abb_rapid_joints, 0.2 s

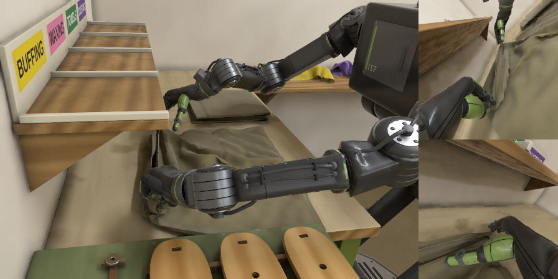R joints 46 25 -48 92 3 -86 90, 624 -178 63, 36 14 -92, 71 -69 17, 96, tips 74 -12 109, 21 104 125, 7 99 127, -12 106 122, -28 104 102. L joints 67 26 -67 36 127 -53 -88, 677 167 31, 27 -29 -92, -34 86 -38, 0, tips 15 -46 123, 25 -50 126, 6 -51 126, -10 -43 56, -22 -42 51. Torso joints 383. Base. Camera 719 757 477, -20 -87 -44, -98 20 5
T_ROB_R: MoveAbsJ [46.2,24.7,-47.6,92.5,3.3,-85.8,90.0], vmax, fine, tool0;
T_ROB_R: g_MoveTo 96.0;
T_ROB_R: Set_thumb [73.8,-11.5,108.5];
T_ROB_R: Set_index [21.2,103.9,124.9];
T_ROB_R: Set_middle [7.1,98.5,126.8];
T_ROB_R: Set_ring [-12.1,106.4,121.7];
T_ROB_R: Set_little [-27.6,104.3,102.2];
T_ROB_L: MoveAbsJ [66.7,25.7,-67.0,35.7,127.1,-53.5,-88.0], vmax, fine, tool0;
T_ROB_L: g_MoveTo 0.0;
T_ROB_L: Set_thumb [15.0,-46.1,123.4];
T_ROB_L: Set_index [25.5,-49.8,125.6];
T_ROB_L: Set_middle [6.2,-50.5,126.2];
T_ROB_L: Set_ring [-10.0,-43.3,55.8];
T_ROB_L: Set_little [-22.1,-41.9,50.7];
Set_torso [383.4];
Set_base [0.0,0.0,0.0];

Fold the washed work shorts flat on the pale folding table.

T_ROB_R: MoveAbsJ [46.2,25.4,-47.2,92.5,3.4,-86.6,89.7], vmax, fine, tool0;
T_ROB_R: g_MoveTo 95.4;
T_ROB_R: Set_thumb [73.8,-11.5,108.6];
T_ROB_R: Set_index [20.8,105.1,124.5];
T_ROB_R: Set_middle [4.0,106.6,125.6];
T_ROB_R: Set_little [-27.1,104.6,101.6];
T_ROB_L: MoveAbsJ [66.7,25.9,-66.9,35.6,127.2,-53.4,-88.1], vmax, fine, tool0;
T_ROB_L: Set_thumb [20.6,-80.7,102.2];
T_ROB_L: Set_index [16.5,-28.8,114.9];
T_ROB_L: Set_middle [4.0,-30.1,113.2];
